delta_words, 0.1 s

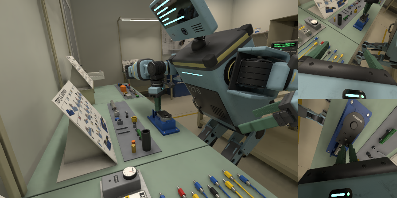R 33 277 754, 0 100 1, -45 1 -89, 11. L 254 174 352, -57 58 59, 72 0 69, 110. Base. Camera 368, -2 28 96, 100 6 0

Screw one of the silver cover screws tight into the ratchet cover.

R left 1 up 1 near 2 ccw 23 L right 0
